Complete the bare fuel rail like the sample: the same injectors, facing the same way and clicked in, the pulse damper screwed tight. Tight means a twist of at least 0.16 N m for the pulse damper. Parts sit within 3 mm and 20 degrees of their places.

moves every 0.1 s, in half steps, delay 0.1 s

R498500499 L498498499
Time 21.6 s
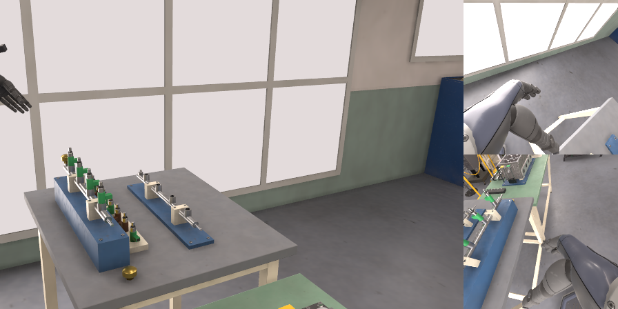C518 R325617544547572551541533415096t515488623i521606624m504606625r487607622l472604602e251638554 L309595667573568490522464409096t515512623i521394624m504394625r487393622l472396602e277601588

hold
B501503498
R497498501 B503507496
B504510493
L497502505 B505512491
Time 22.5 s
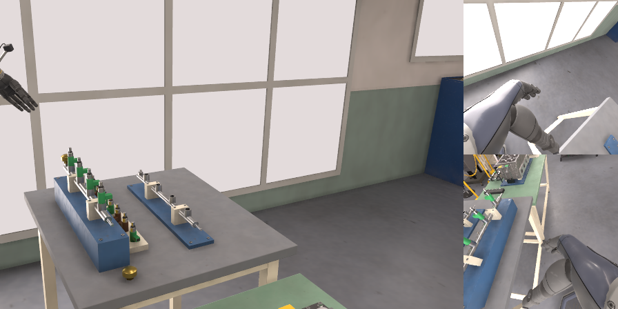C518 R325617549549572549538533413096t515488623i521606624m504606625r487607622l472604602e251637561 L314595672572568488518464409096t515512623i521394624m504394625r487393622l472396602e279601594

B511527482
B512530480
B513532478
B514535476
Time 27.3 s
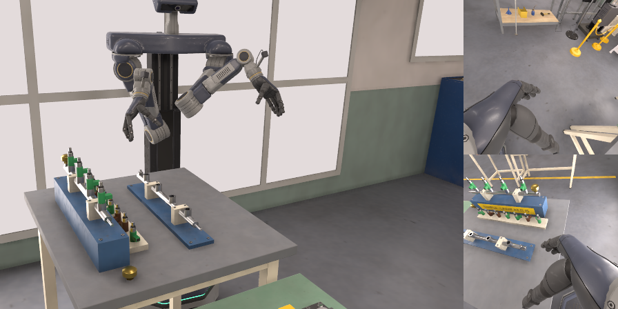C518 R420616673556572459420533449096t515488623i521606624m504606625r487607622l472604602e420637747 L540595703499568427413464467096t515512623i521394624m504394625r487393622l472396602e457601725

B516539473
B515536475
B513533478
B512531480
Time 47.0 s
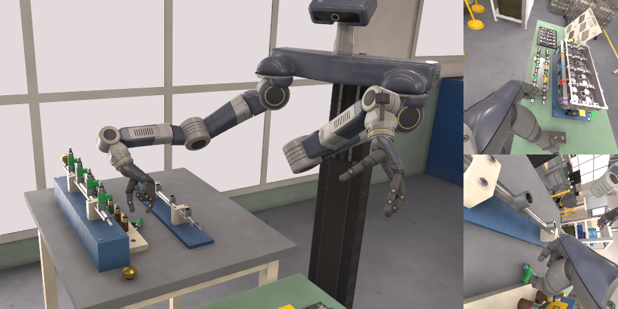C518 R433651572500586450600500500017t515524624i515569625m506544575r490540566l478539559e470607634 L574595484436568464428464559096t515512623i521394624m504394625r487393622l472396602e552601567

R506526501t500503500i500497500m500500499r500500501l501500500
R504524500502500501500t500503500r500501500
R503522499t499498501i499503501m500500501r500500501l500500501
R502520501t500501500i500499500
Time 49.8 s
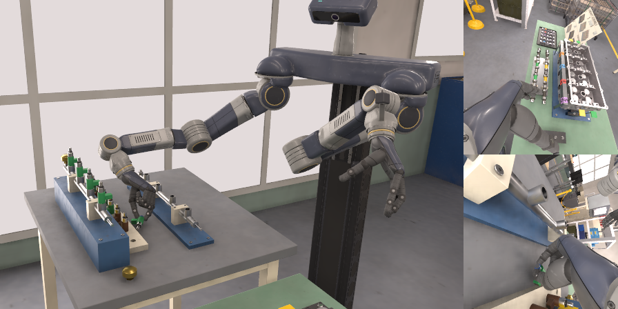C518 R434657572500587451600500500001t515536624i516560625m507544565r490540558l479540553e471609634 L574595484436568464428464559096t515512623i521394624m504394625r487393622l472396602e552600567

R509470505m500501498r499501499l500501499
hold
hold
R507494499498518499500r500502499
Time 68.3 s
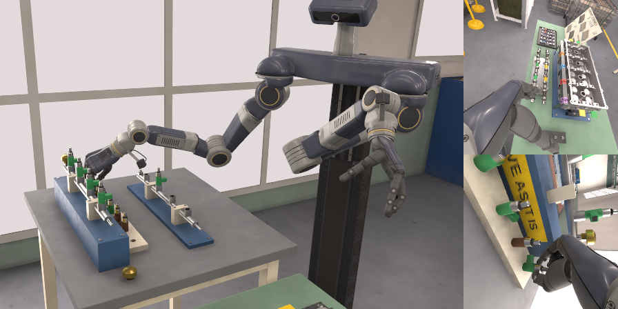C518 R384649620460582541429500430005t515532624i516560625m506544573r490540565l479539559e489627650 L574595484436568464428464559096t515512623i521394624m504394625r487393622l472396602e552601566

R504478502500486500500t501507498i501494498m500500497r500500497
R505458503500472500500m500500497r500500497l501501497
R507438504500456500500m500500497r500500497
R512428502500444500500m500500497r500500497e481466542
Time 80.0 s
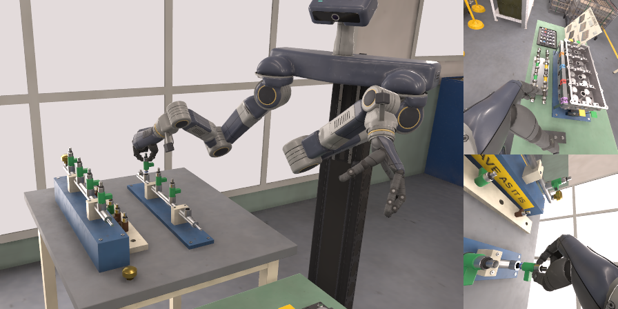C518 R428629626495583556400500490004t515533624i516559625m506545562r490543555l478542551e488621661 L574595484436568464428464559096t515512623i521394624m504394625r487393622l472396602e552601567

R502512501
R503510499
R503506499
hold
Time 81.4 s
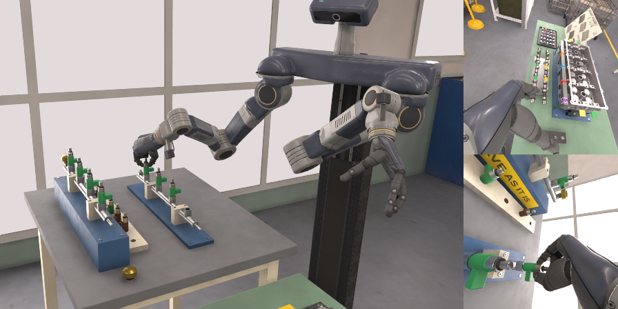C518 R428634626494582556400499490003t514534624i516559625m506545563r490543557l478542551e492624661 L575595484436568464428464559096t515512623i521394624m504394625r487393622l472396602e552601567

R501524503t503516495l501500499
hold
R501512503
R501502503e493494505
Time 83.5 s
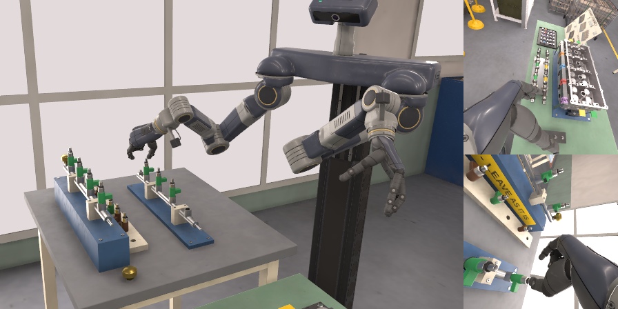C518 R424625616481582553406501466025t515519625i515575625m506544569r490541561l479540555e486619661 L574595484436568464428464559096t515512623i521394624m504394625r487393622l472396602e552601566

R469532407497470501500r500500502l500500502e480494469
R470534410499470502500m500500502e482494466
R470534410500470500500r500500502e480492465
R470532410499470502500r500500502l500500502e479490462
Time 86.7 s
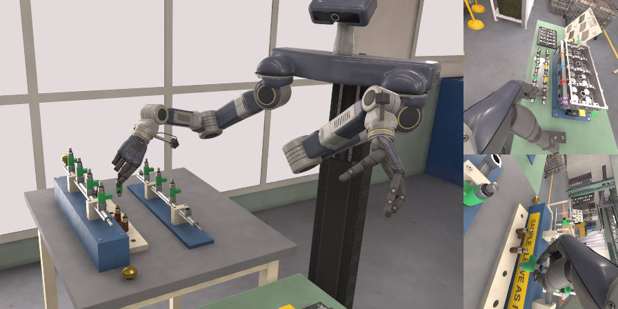C518 R419630576445583488521500402004t515534624i516560625m507545563r490541557l478541551e480607668 L574595484436568464428464559096t515512623i521394624m504394625r487393622l472396602e552601566

R564490486498436499500r500501499l500501499
R565492484499436497500e488492489
R565494484501436498500e479486480
R566494482500436500500e477488475
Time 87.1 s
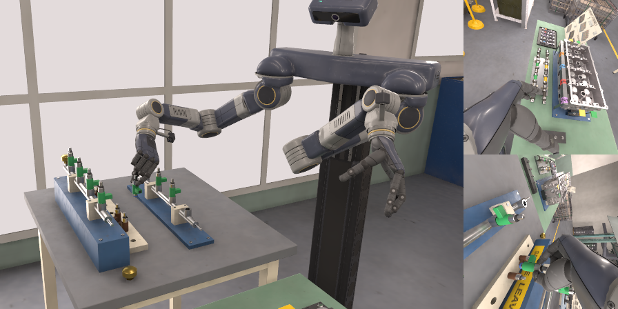C518 R432628572457583463565500424004t515534624i516560625m507545562r490542556l478542551e479606668 L574595484436568464428464559096t515512623i521394624m504394625r487393622l472396602e552601566

R565492484500436500500
R563492483501436498500
R564494481501436498500
R561494482500438500500e470478453
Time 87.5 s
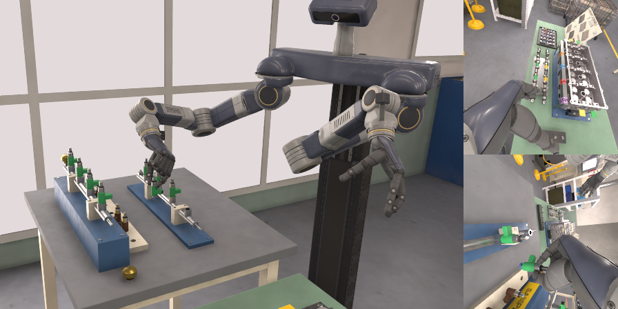C518 R447627567480582447593500463004t515534624i516560625m507545562r490542556l478542550e474604662 L574595484436568464428464559096t515512623i521394624m504394625r487393622l472396602e552601566

R558492483500438500500e469474450
R554494483502438501500e470476440
R549498483502438501500e475478435
R551500484500442500500e480480438
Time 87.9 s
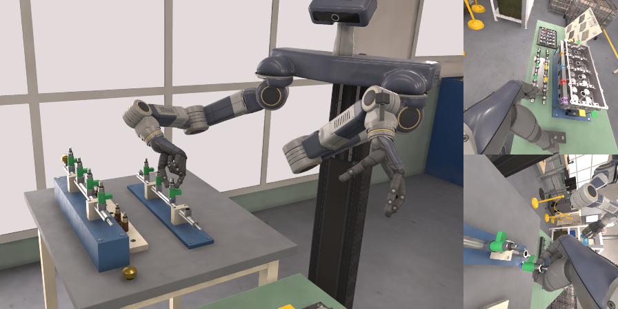C518 R460626563506582444599500511004t515534624i516560625m507545562r490542556l478542550e468599651 L574595484436568464428464559096t515512623i521394624m504394625r487393622l472396602e552601566

R551502484501448498500e485482443
R540504487500458500500e485476451
R527504491500468500500e487472464
R513502498500482500500e491478478
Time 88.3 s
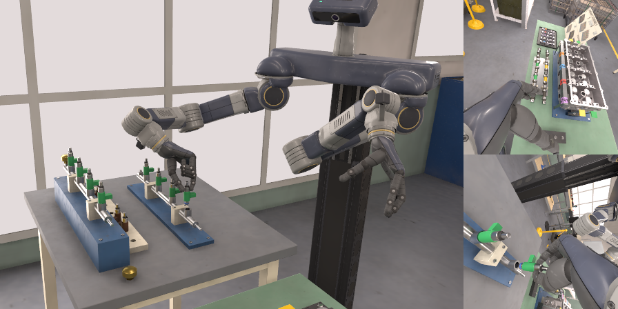C518 R470627560526582450589500546004t515534624i516560625m507545562r490542556l478542550e464594639 L574595484436568464428464559096t515512623i521394624m504394625r487393622l472396602e552601566

Re497492492
hold
hold
R504504497501504503500
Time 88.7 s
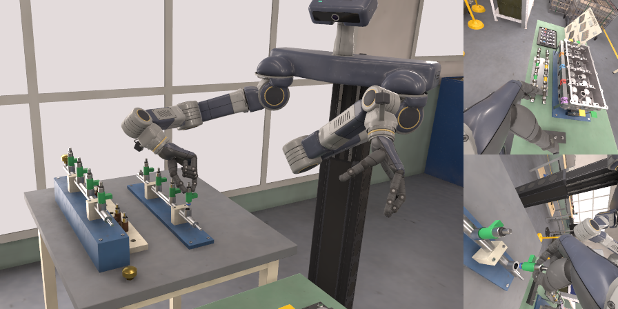C518 R470628560529582451586500551004t515534624i516560625m507545562r490542556l478542550e463592637 L574595484436568464428464559096t515512623i521394624m504394625r487393622l472396602e552601567

R502510496501506503500
R501512498
R502512501t502506499r500501500
R504512500
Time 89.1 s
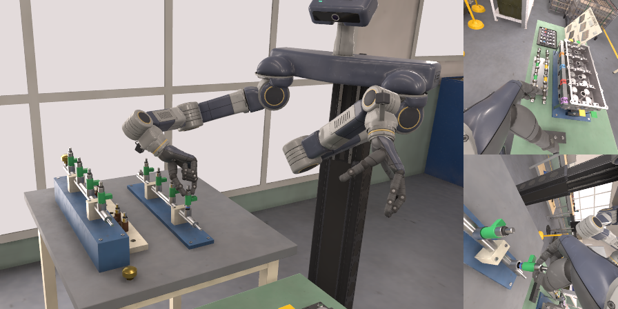C518 R470630559527583451587500549004t515534624i516560625m507545562r490542556l478542550e463593637 L574595484436568464428464559096t515512623i521394624m504394625r487393622l472396602e552601567

R504512500
hold
hold
hold
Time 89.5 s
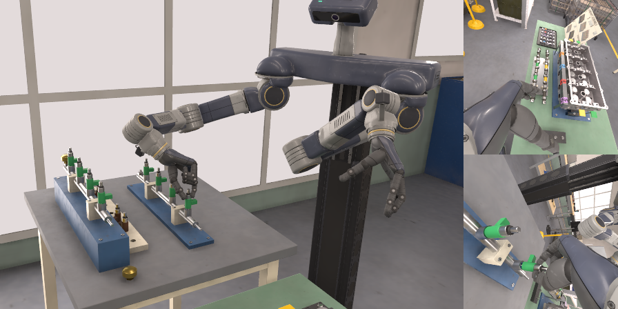C518 R470632559527583451587500549004t515533624i516560625m507545562r490543556l478542550e463594637 L574595484436568464428464559096t515512623i521394624m504394625r487393622l472396602e552601567

R504506502t502512496i502488496m500500501l500500501
R504516502t502515495i503485495
R502518501t502516495
R502520501
R503524499i502484494l501500500
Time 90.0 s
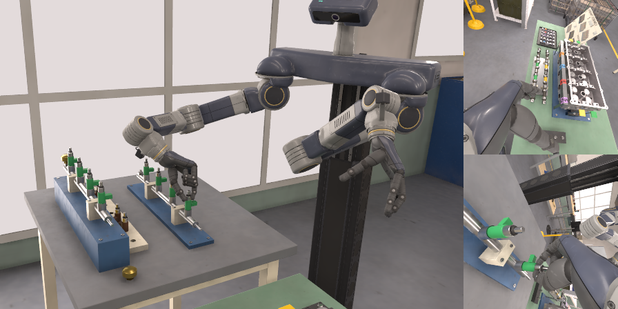C518 R470634559527582450587501549003t514534624i516560625m507545563r490543556l478542551e464595637 L574595484436568464428464559096t515512623i521394624m504394625r487393622l472396602e552600567

R503524499t503515495i502485495m500500499
R503524499
hold
R504512497
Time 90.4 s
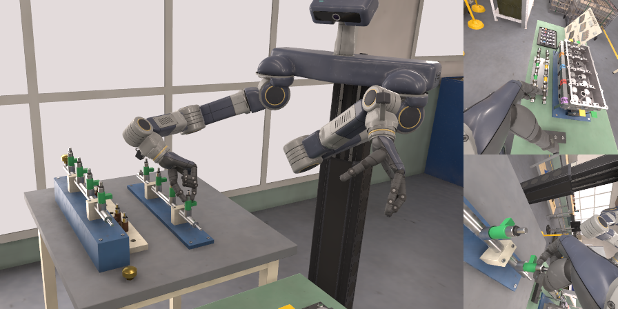C518 R470635559527582450587501549003t512534624i516559624m507545563r490543556l478542551e464596637 L575595484436568464428464559096t515512623i521394624m504394625r487393622l472396602e552601567

R504500497
R504492497e496490498
R504486500
R504486500
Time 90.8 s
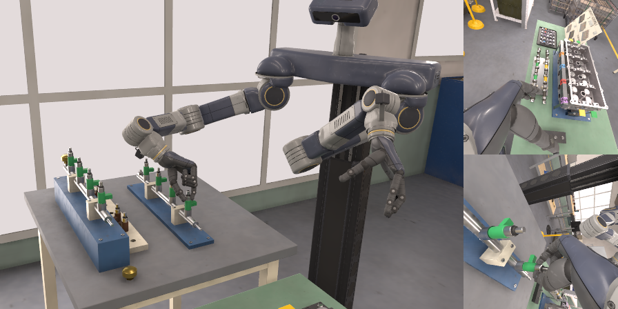C518 R470634559527583451587500549003t514534624i516559625m507545562r490543556l478542551e464595637 L574595484436568464428464559096t515512623i521394624m504394625r487393622l472396602e552601567

hold
hold
hold
R504494502t499512497i501488496
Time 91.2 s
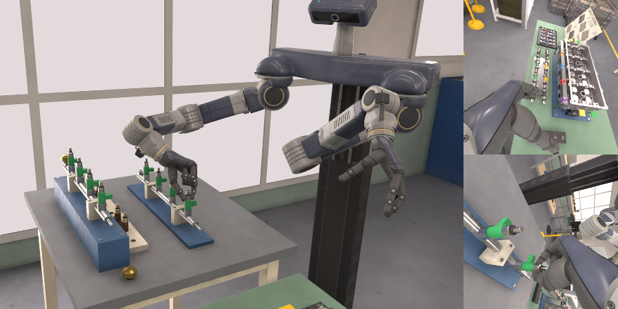C518 R470633559527583451587500549003t516534624i517559625m507545562r490543556l478542551e464595637 L574595484436568464428464559096t515512623i521394624m504394625r487393622l472396602e552600566

R504496502t499504499i500496499
Rt500499500i500501500
R504496500502502501500t500498500i500502500
R504486500504512502500t500497500i500503500
R504476502504522502500t500496500i500504500
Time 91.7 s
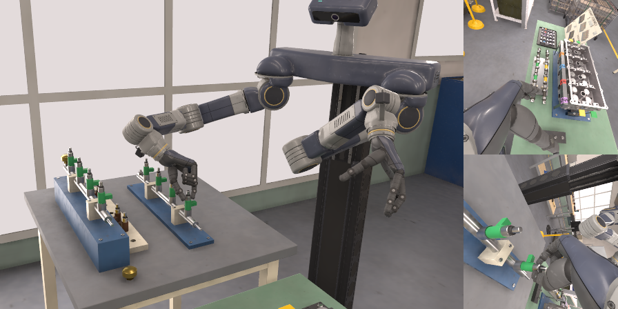C518 R470633559527583451588500548006t516532624i516561625m507545562r490543556l478542551e464594637 L574595484436568464428464559096t515512623i521394624m504394625r487393622l472396602e552600566

R505462503507536504500t500488500i500512500m500499505r500498503l501498502
R504452500510546503500t499485500i499516500m500499506r500499503l500499503e499486538
R502448492510548503500t499487500m500500506r500498507l501498505e497478532
R501450485508548502500m499500506r500500504l500499504e496478521
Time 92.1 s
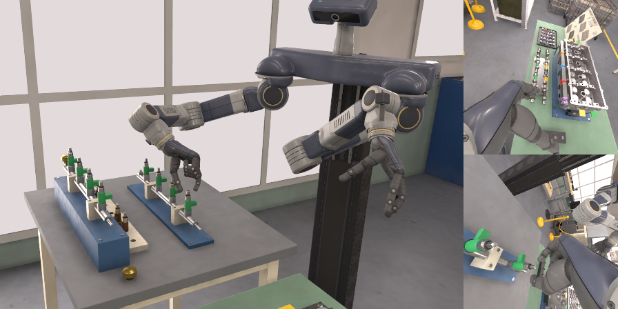C518 R470624559509587451598500519025t515519625i516575626m507544567r490542559l478541553e464592645 L574595484436568464428464559096t515512623i521394624m504394625r487393622l472396602e552601567

R499460479506538501500m499500506r500500504
R497472480504526500500r500500502l500500502
R498486487503514499500r500500502
Rr500500502l500500502
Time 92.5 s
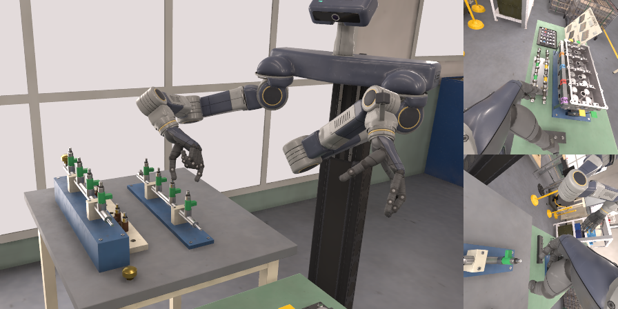C518 R469616555497589454600501495032t515514625i515579625m506544573r490541563l478540557e463589647 L574595484436568464428464559096t515512623i521394624m504394625r487393622l472396602e552601566

Rr500500502
Rr500499501
Ri500501500
Rt500497501i500505501m500500505
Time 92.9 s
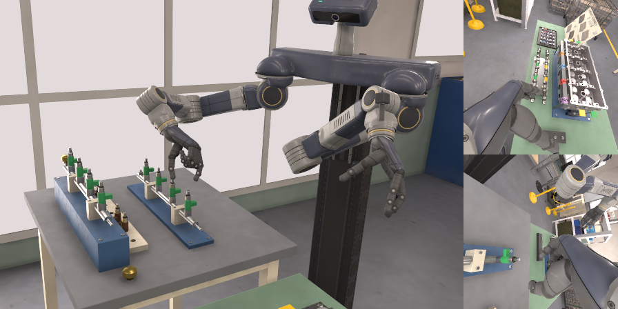C518 R468616554496589454600501493032t515514625i515579625m506544574r490541566l478540559e463589646 L574595484436568464428464559096t515512623i521394624m504394625r487393622l472396602e552601567

Rt500489501i503513501m499505523
Rt500481500i505518501m499522542
Rt500478498i505518499m501554544
Rt500484497i502514497m502553528r500500501l501499501
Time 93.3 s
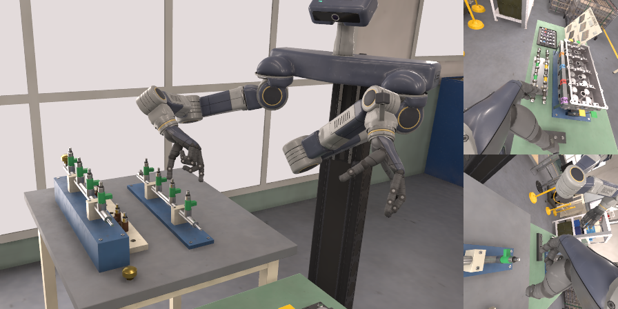C518 R468616554496589454600501493060t515500625i519596627m505554607r490540565l478540559e463589646 L574595484436568464428464559096t515512623i521394624m504394625r487393622l472396602e552601567

Ri504507498m501540509
Ri503504499m500518500
hold
Rm500503500
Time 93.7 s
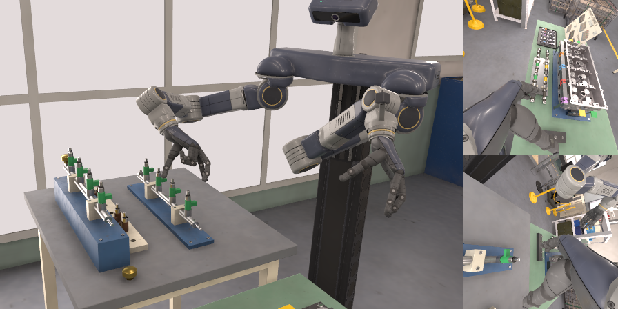C518 R468616554496589454600500493096t515488623i523605625m506605625r490540566l479539560e463589646 L574595484436568464428464559096t515512623i521394624m504394625r487393622l472396602e552601567

hold
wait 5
R496506482502518496500t500513502i500494501m500493500
R487516464504538493500t500518502i500488501m500488500
R482522452506548489500i500486501m500488500e501508489
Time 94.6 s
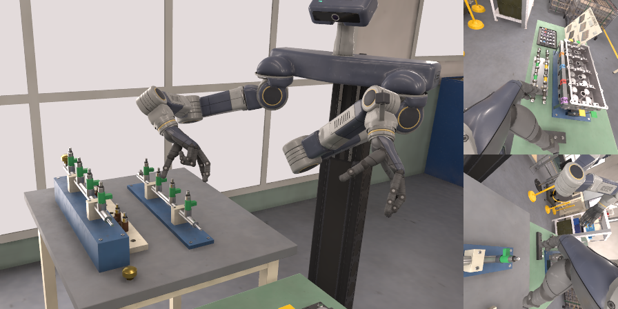C518 R467617552494589456599499483093t515494624i523602625m506603625r490540566l479539560e463590645 L574595484436568464428464559096t515512623i521394624m504394625r487393622l472396602e552601567

R479524444506556488500t500511500i500488500m500488500e500506487
R479524442506558488500t500504500i500490500m500489500e500508482
R479526442506558488500t500505500i500499500m500498500r500500499e499506479
R477526441506560489500t501511499i500497500m500497499r500500498l500501498e499502477
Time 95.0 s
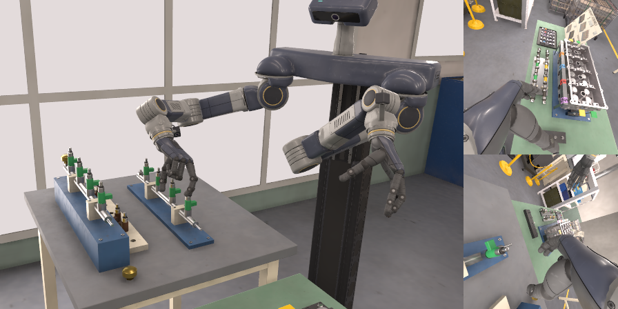C518 R462623541487592464586492449066t515508625i523588626m506589625r490540566l479539560e463591643 L574595484436568464428464559096t515512623i521394624m504394625r487393622l472396602e552601567

R477524441504560488500t500501500i500499500m500499500r500500499l500501500e496496473
R477524441504560488500t500505500i500495500m500494500r500500499l500500499
R477524441506560488500t500495500i500498500m500497500r500500501l500500501
R477524441506558488500
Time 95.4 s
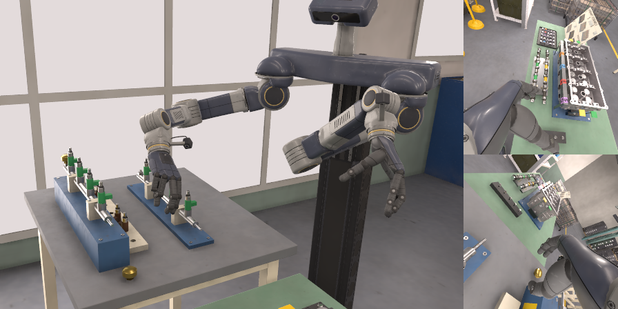C518 R455630527482596477548489413056t515513625i523584626m506585625r490540565l479539559e462589634 L574595484436568464428464559096t515512623i521394624m504394625r487393622l472396602e552601566

R475526440506558489500e497478444
R475526440506560489500e501476437
R475524440504560488500e506480431
R474522441504560488500
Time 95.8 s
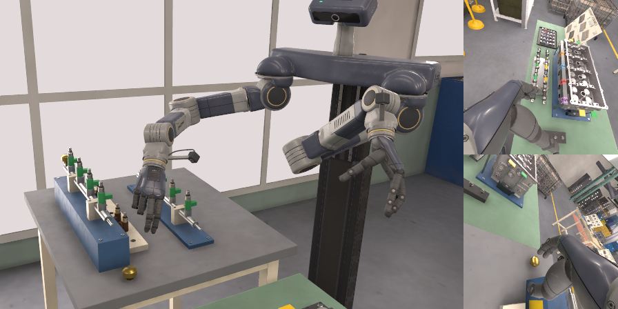C518 R450636515484598489510490401059t515510624i523584626m506584625r490540566l479539560e461586624 L574595484436568464428464559096t515512623i521394624m504394625r487393622l472396602e552601567

R475524444506560488500
R478522448508560488500
R481522454506558489500
R484526462502552492500
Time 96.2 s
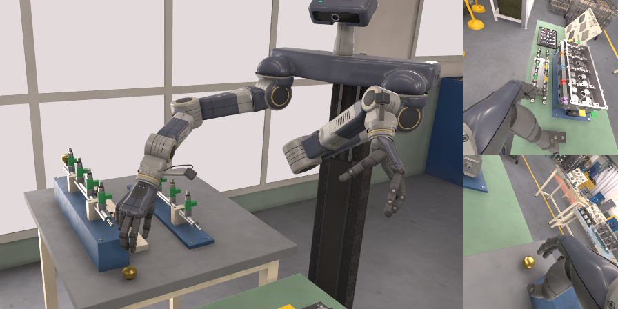C518 R444641503492600499464497407059t515509624i523584626m506584625r490540566l479539560e466583606 L574595484436568464428464559096t515512623i521394624m504394625r487393622l472396602e552601567

R486530470499546493500e537500433
R492526485498538495500
R497518496496530498500
R501510503498518499500
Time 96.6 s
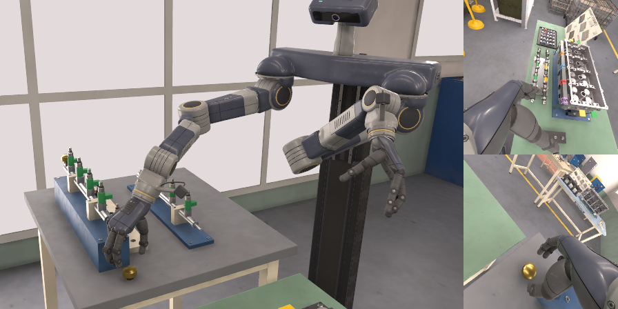C518 R441648496499600501434500425059t515509624i523584626m506584625r490540566l479539560e472583593 L574595484436568464428464559096t515512623i521394624m504394625r487393622l472396602e552601567

hold
hold
R504498502
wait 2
R504512502t500509500i500492500m500492500
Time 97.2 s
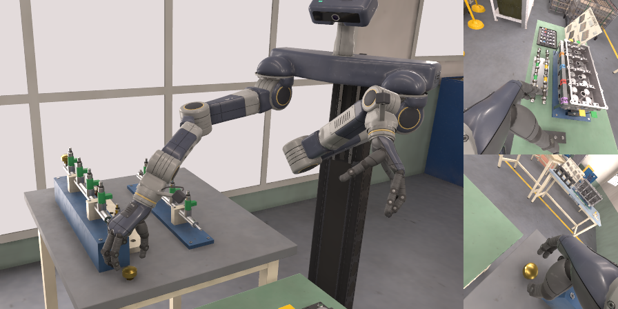C518 R441649496500600501428500430059t515509624i523584626m506584625r490540566l479539560e473584592 L574595484436568464428464559096t515512623i521394624m504394625r487393622l472396602e552601567

R504526502498498499500t500512500i500489500m500488500
R504526502t500512500i500489500m500488500
R503522504t500510500i500488500m500488500
R504518502t500509500i500494500m500496500
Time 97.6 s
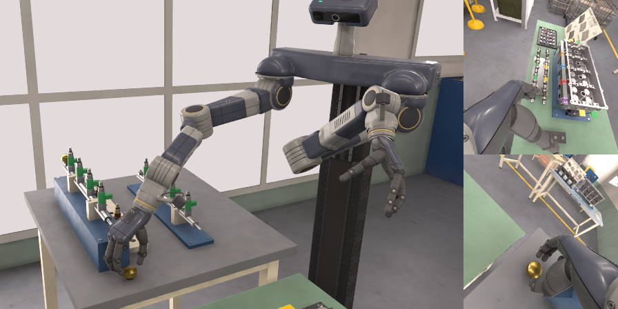C518 R441654497500600500429500430039t515520624i523574626m506573625r490540566l479539560e474586592 L574595484436568464428464559096t515512623i521394624m504394625r487393622l472396602e552601567

R504516502t500502500i500494500m500495500
R504512502t500502499i500498499m500499499
Rt501508497i500495498m500495498r500500498l500500498
Rt502516496i499493498m500493497r500500497
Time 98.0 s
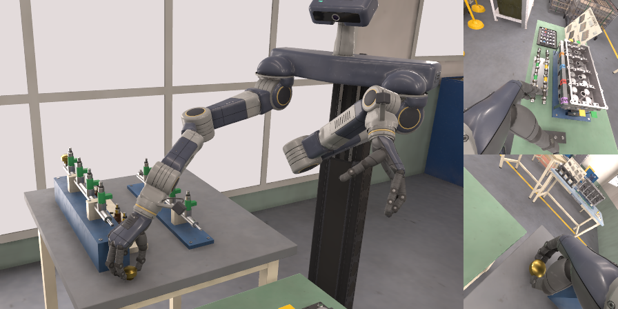C518 R441657496500600500429500430031t515523625i524568626m506569625r490540566l479539560e475588591 L575595484436568464428464559096t515512623i521394624m504394625r487393622l472396602e552601567

Ri499493498l501500497
R505496503t502516496i499492498m500493498r500500497
R512478504r500500497l501501498
R519456503l501500498
